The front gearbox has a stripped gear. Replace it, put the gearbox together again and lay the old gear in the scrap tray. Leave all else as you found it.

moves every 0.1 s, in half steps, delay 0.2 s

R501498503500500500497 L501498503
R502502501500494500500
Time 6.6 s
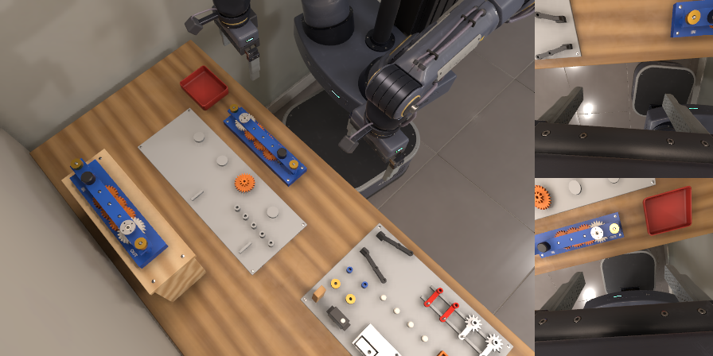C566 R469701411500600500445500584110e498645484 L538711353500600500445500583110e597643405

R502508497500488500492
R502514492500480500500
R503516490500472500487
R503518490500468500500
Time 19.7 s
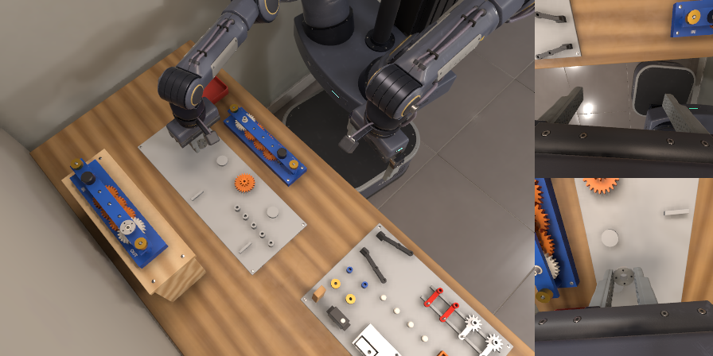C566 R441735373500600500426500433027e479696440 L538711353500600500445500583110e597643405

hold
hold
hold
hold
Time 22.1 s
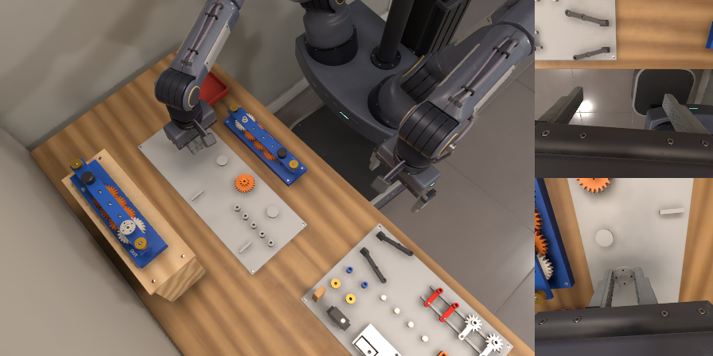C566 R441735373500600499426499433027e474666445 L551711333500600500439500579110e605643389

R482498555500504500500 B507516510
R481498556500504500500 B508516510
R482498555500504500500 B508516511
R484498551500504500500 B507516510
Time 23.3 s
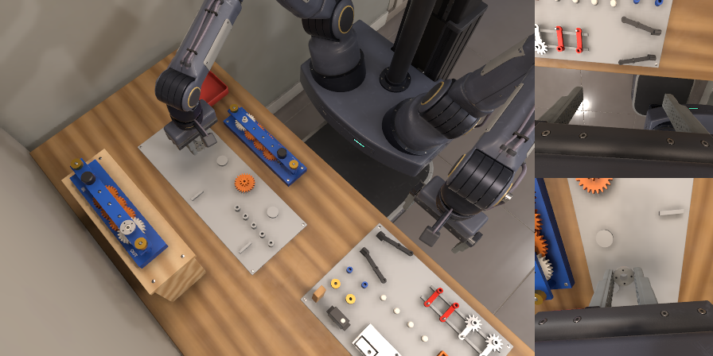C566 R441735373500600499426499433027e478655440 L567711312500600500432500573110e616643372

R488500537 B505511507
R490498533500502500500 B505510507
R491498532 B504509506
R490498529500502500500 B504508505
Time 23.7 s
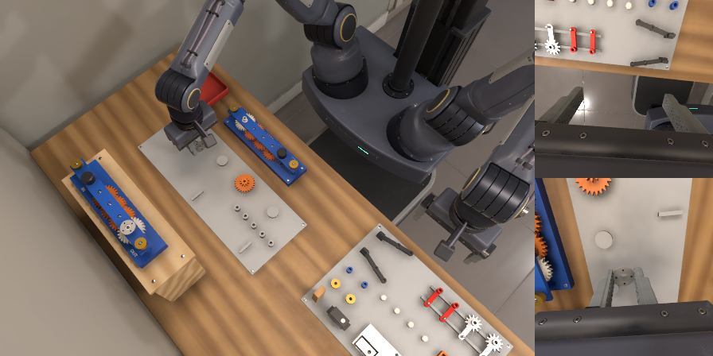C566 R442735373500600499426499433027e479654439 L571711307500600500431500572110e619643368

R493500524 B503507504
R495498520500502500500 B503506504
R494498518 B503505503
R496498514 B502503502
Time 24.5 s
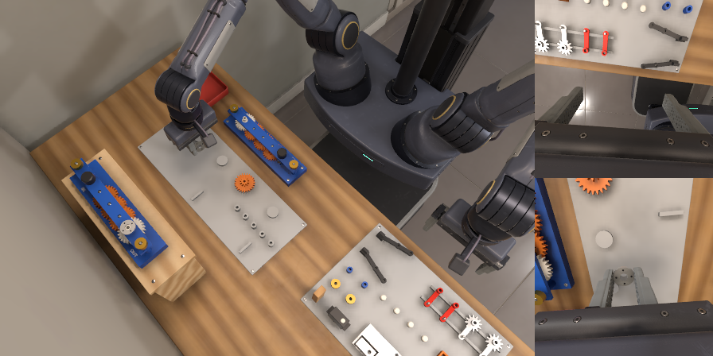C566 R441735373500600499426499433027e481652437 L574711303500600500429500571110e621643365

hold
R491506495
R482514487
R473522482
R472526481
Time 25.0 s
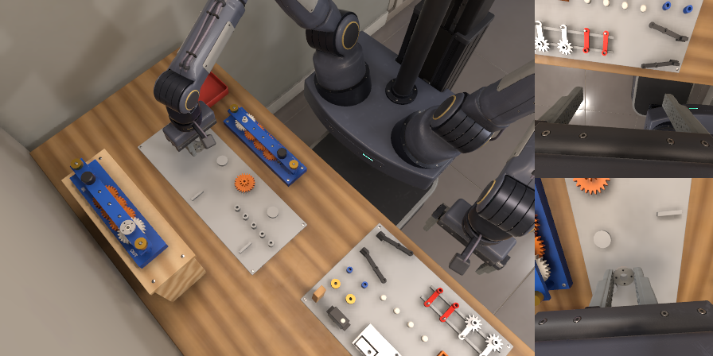C566 R440737372500600499426500432027e480654435 L574711303500600500429500571110e621643365

R475534483
R482538487
R491532492
R497524498
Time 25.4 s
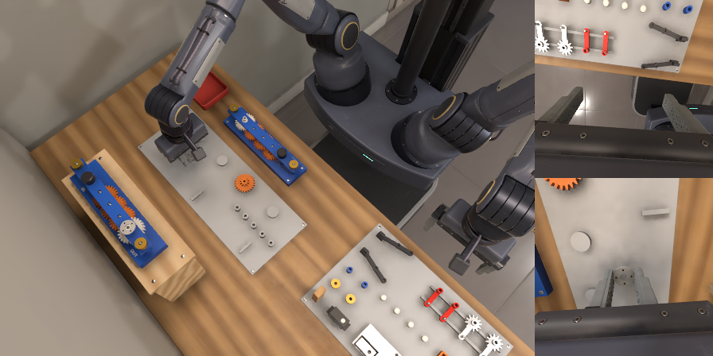C566 R434744368500600499426500433027e475658430 L574711303500600500429500571110e621643365

R500518500
R499512502
R501508503
hold
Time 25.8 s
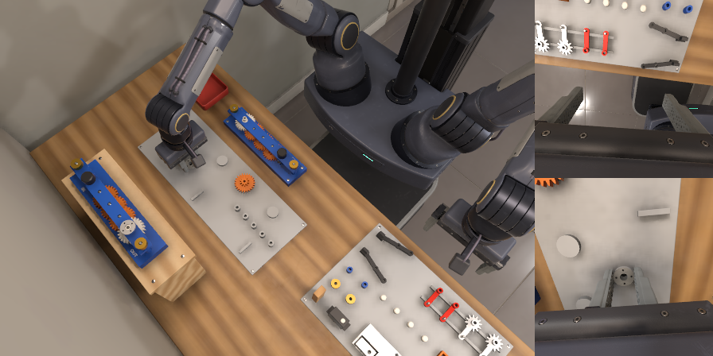C566 R434748367500600499426499433027e474660429 L574711303500600500429500571110e621643365

R502502501
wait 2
R502500501500500500515
R502500501500500500511
hold
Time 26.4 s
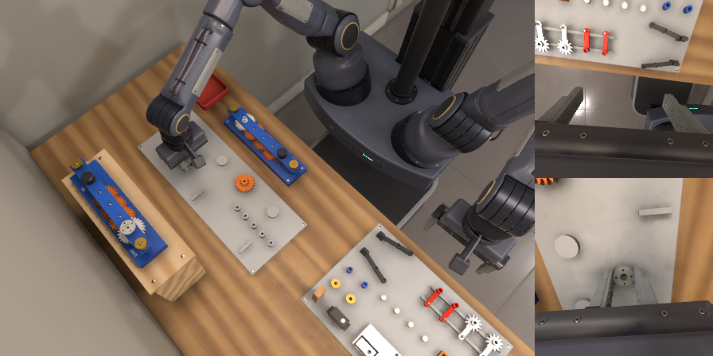C566 R434749368500600499426499433028e474660429 L574711303500600500429500571110e621643365

hold
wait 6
R500500500
hold
hold
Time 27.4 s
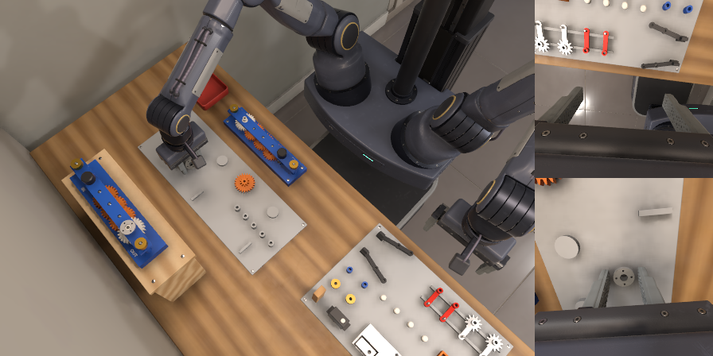C566 R434749367500600499426499433038e474660428 L574711303500600500429500571110e621643365

R502498501
hold
R502494501
R502478501
R506458501
R521446503501500498500
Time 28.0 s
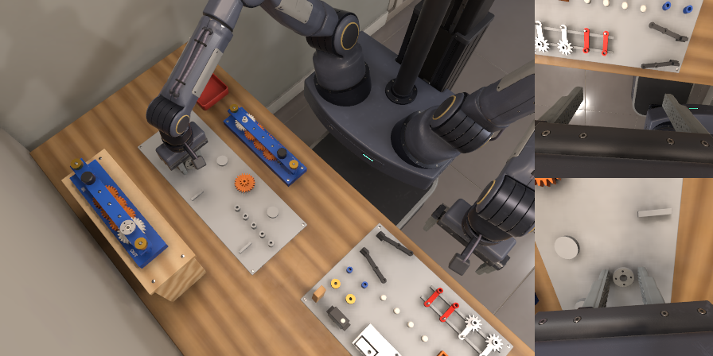C566 R434747367500600499426499433038e474660429 L574711303500600500429500571110e621643365

R542448503
R565458503
R579470504
R587476502
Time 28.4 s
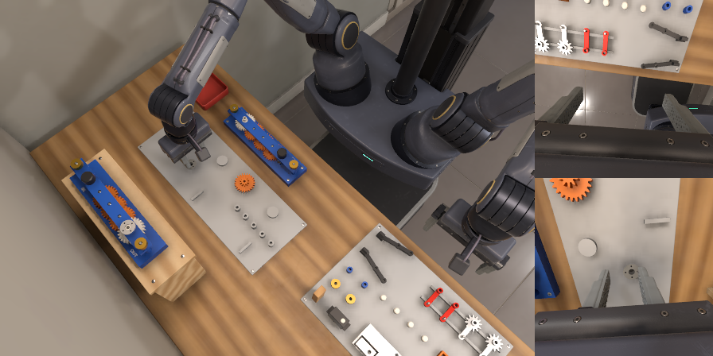C566 R442737368500600500426500433038e479655432 L574711303500600500429500571110e621643365

R590476501
R590476501
R584476502
R587476502
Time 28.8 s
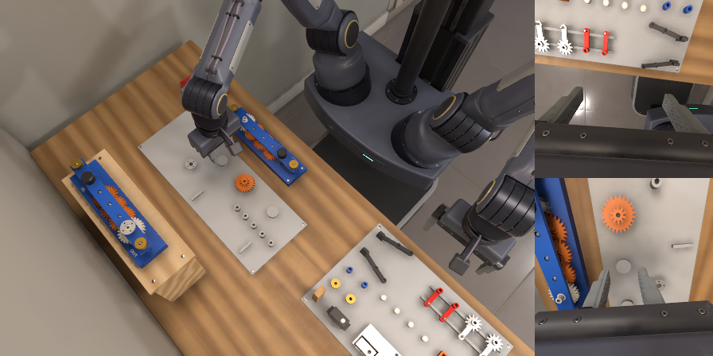C566 R460733368500600500426500433038e487649437 L574711303500600500429500571110e621643365

R587476502500502500503
R587484502
R586494503
R579510504
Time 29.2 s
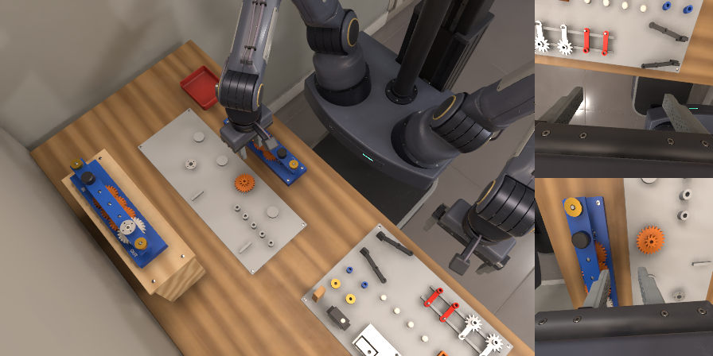C566 R478728368500600500425500433038e493646441 L574711303500600500429500571110e621643365

R568522502501498498495
R540530502
R517530503
R505524503498500499505
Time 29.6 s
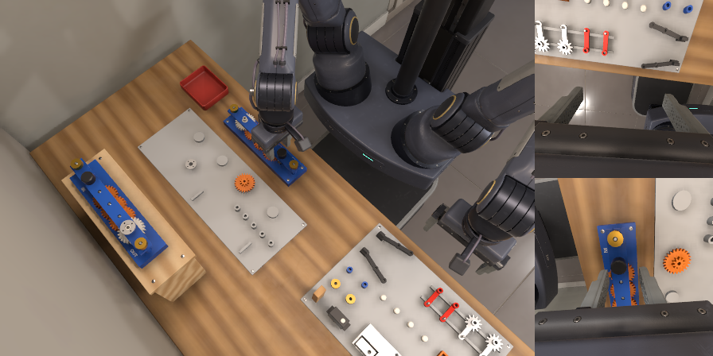C566 R491733368500600500426500433041e495645440 L574711302500600500429500571110e621643365

R501516503
R501508503
R500504500
hold
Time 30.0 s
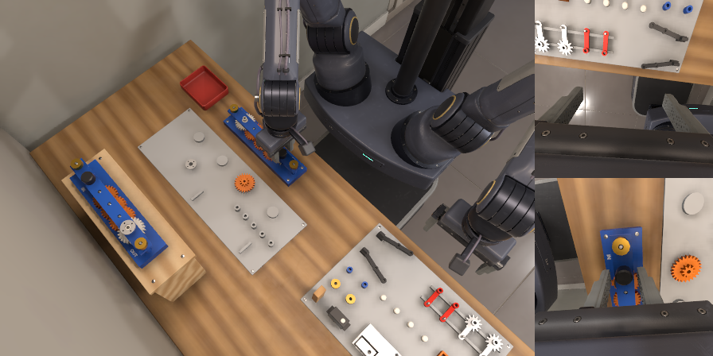C566 R492736368501600500426500433036e495645439 L574711303500600500429500571110e621643365

hold
hold
R501498503500500500495
hold
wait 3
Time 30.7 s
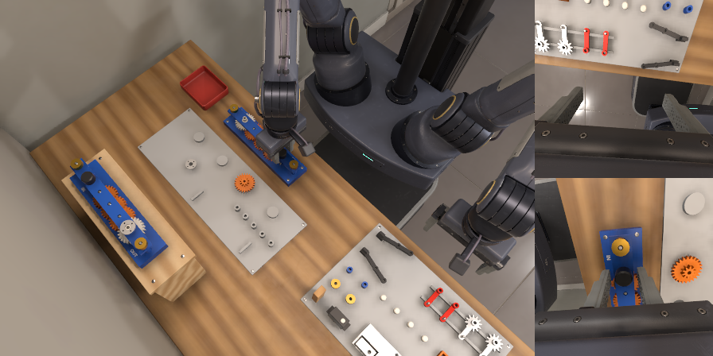C566 R492736368501600500426500433035e495645439 L574711303500600500429500571110e621643365

hold
R500498504500500500495
hold
R500498504500500500495
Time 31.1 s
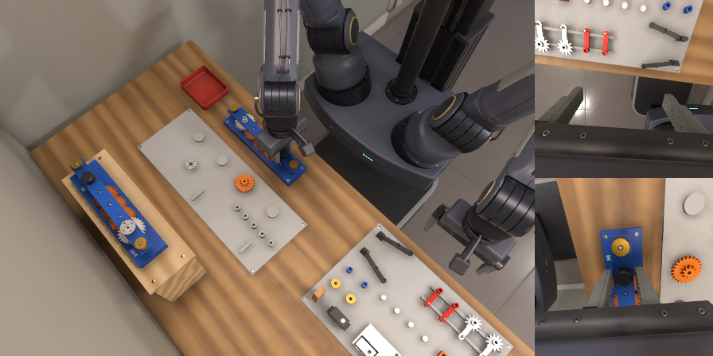C566 R492736368501600500426500433026e495645439 L574711303500600500429500571110e621643365

hold
R499500502500502500495
hold
hold
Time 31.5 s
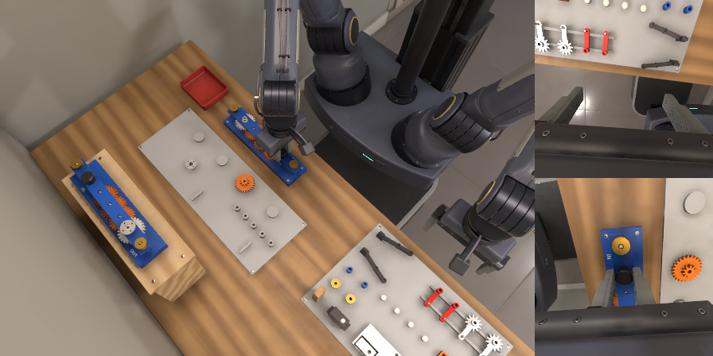C566 R492736368501600500426500433023e495645439 L574711303500600500429500571110e621643365

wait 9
R501498503
hold
R501494503
R501492503
R501490503
R501492503
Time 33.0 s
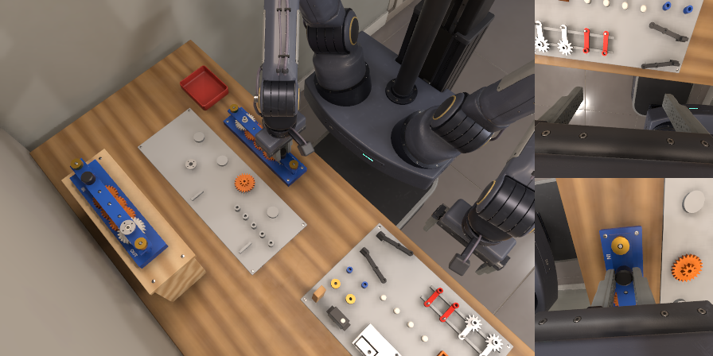C566 R492736368501600500425500433023e495645440 L574711302500600500429500571110e621643365

R501492503
R501492503
R501490503
R501492503
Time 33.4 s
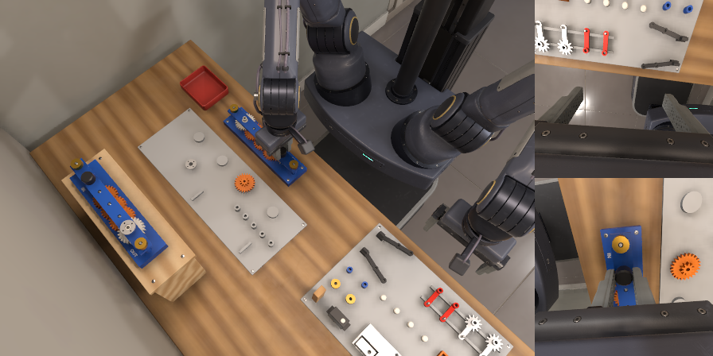C566 R492734368501600500425500433023e495645440 L574711303500600500429500571110e621643365

R501492503
R501492503
R501492503
R501492503
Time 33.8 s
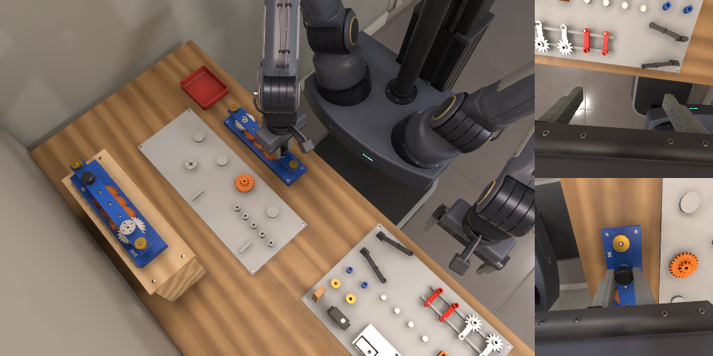C566 R492733368501600500425500433023e495645441 L574711303500600500429500571110e621643365

R501492503
hold
R501496503
hold
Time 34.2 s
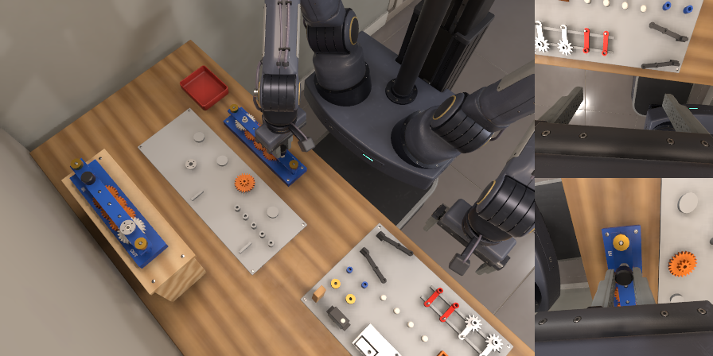C566 R492732368501600500426500433023e495644441 L574711302500600500429500571110e621643365

hold
hold
R482494492
R461490480
R437492466
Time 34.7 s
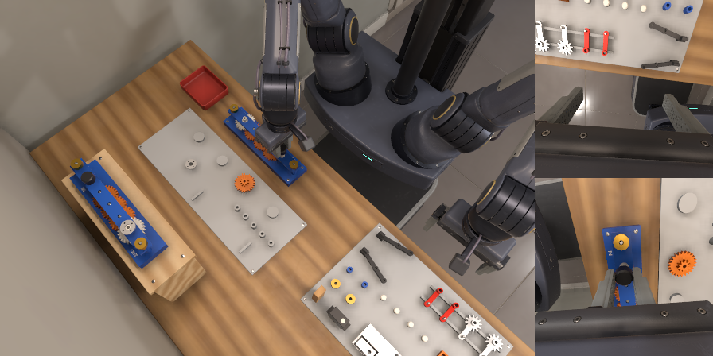C566 R491731368501600500426501433023e495645441 L574711303500600500429500571110e621643365

R413496455
R386502441
R493504496500500500500 B500500500
hold
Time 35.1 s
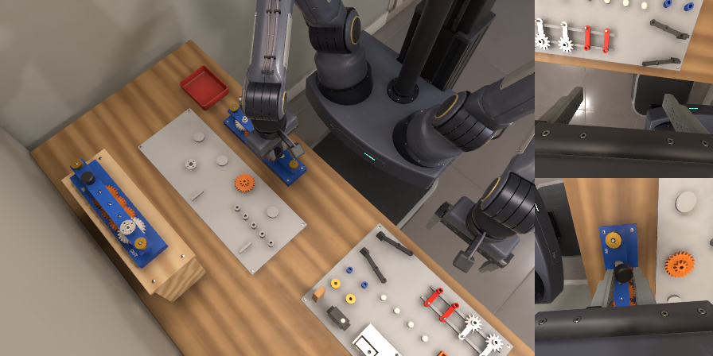C566 R489731367507600506427509433024e492647436 L575711303500600500429500571110e621643365

hold
hold
hold
R483504490
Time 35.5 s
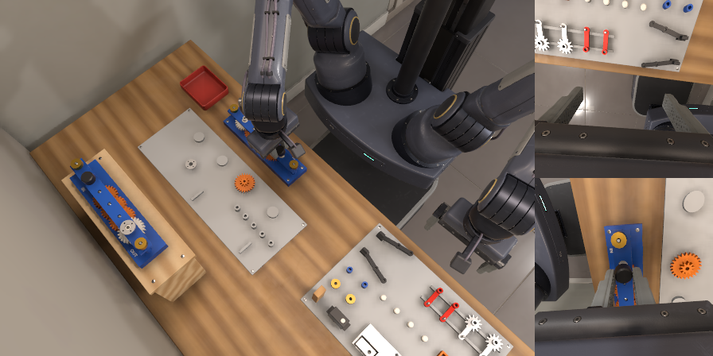C566 R490731368510599509427513433023e492647436 L575711303500600500429500571110e621643365

R484502491
R486502492
R488502493
R490502494
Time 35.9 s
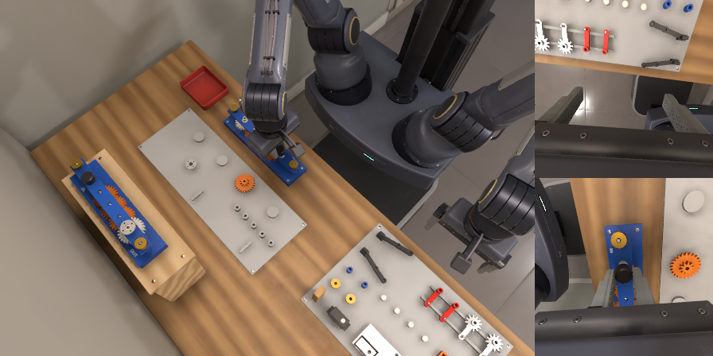C566 R490731368510599508427513433023e492647436 L575711303500600500429500571110e621643365

R491500495
R493500496
hold
R494500499
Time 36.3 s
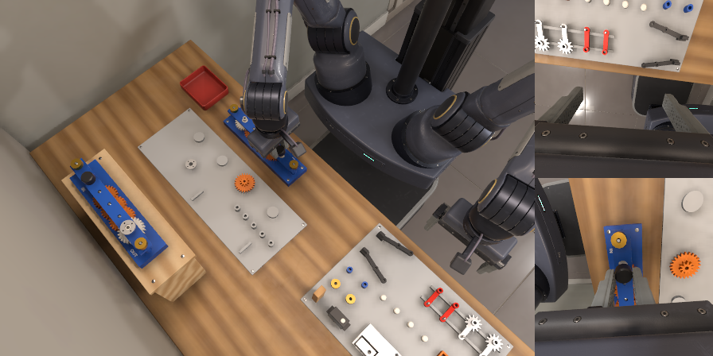C566 R490731368509599507427511433023e493646437 L574711303500600500429500571110e621643365

R496500500
hold
R496500500496500502500
R497500501495500504500
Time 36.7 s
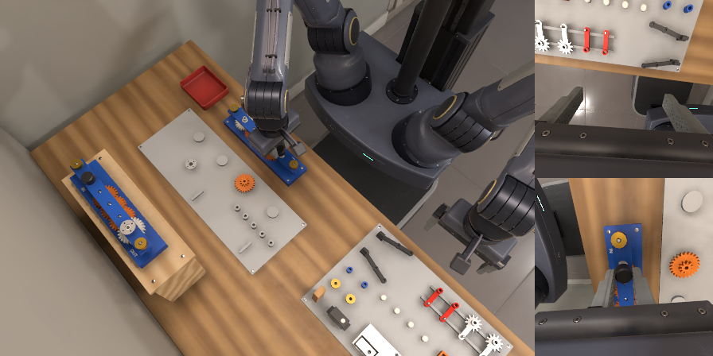C566 R490731368508599507427511433023e493646437 L574711303500600500429500571110e621643365

R498500499494500506500
R500500500496500507500
R500502500497502505500
R501502503495502504500
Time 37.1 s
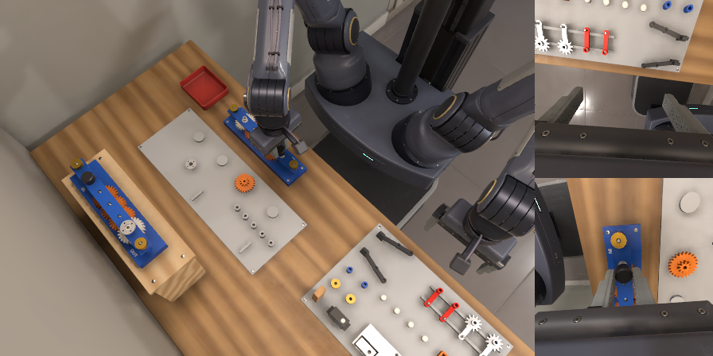C566 R490731368506600504427507432023e494646439 L574711303500600500429500571110e621643365

R501502503494500506500
R502500501494500506500
R502500501495500504500
R502502501495500504500
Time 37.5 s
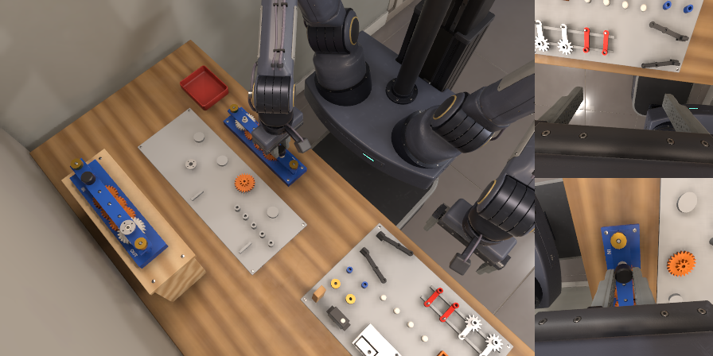C566 R491731368502600501426502433023e495645440 L574711303500600500429500571110e621643365

hold
hold
R502502501499500502500
hold
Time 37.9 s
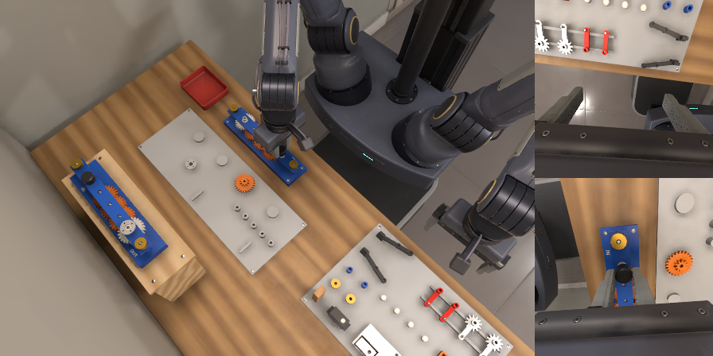C566 R491731368500600499426499433023e495645441 L574711303500600500429500571110e621643365

hold
hold
hold
R503502502
R505500503499502497500
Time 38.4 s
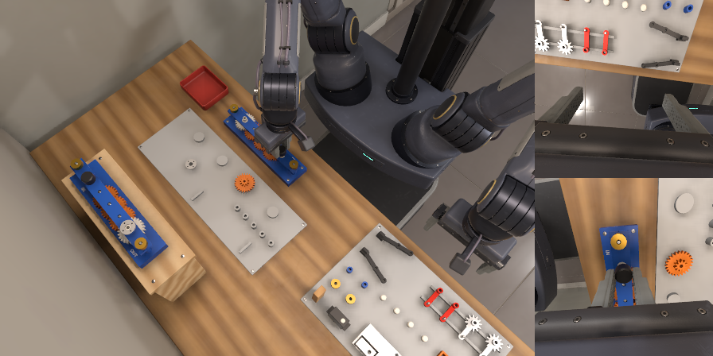C566 R491731368499600499426499433023e496644441 L574711303500600500429500571110e621643365

hold
R502496504501500498500
hold
R501494503
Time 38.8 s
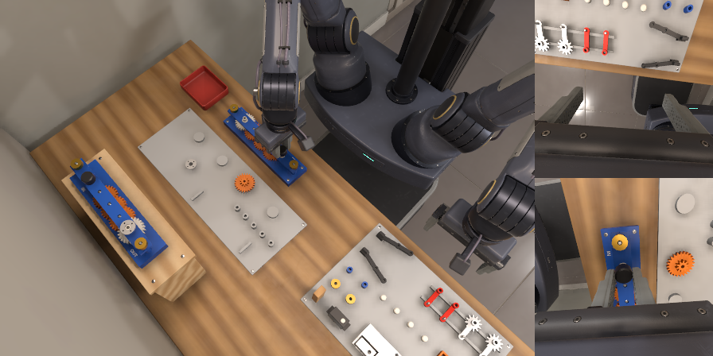C566 R491731368501600499426500433023e496645442 L574711303500600500429500571110e621643365

R502494501
R502492501
R501494503
R501494503
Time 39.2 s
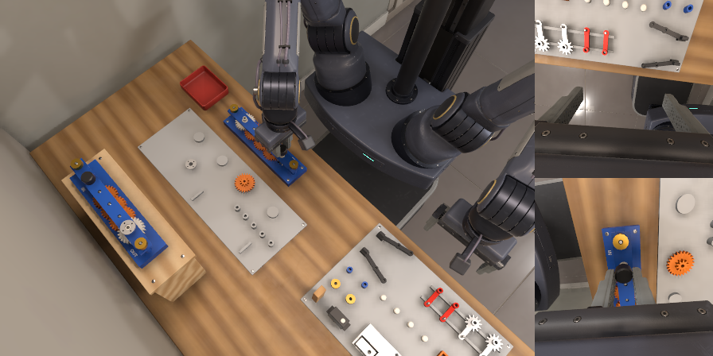C566 R492730368501600499426500433023e496644442 L574711303500600500429500571110e621643365

R501494503
R501494503
R501494503
R501494503
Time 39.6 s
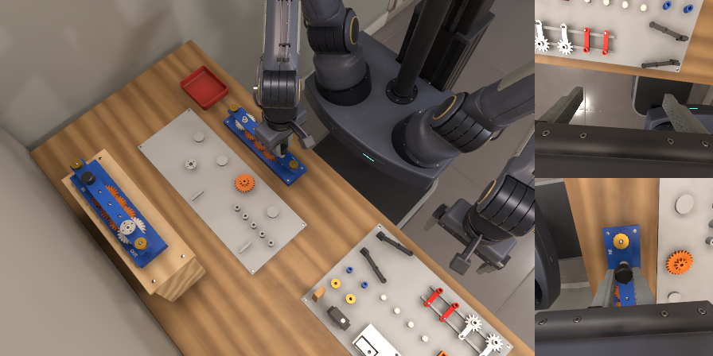C566 R492729368501600499426500433023e496644442 L574711303500600500429500571110e621643365

R500494500
R500494500
hold
R501496503
